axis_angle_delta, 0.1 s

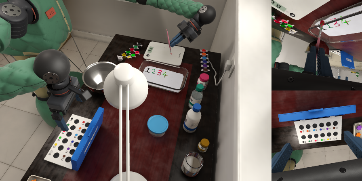R 546 -647 234, 0 0 -100, 0 -100 0, 110. L 833 -95 148, -67 -39 -63, 50 -87 0, 5. Camera 839 -979 804, -14 63 -76, 98 21 -1

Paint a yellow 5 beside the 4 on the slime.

right position: 0.0 0.0 0.0; rotation: 0.66 0.58 0.47 0.1
left position: 0.3 -0.9 -0.2; gripper: 0.0
